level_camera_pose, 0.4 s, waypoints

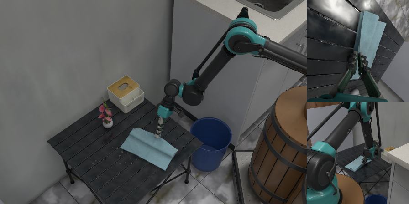R 23 1417 1013, -27 87 -42, -47 -50 -73, 3. Camera 1897, 0 76 65, 100 0 0
R506854503473587458453450427003

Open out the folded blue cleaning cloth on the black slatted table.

R506854503473587458453450427004
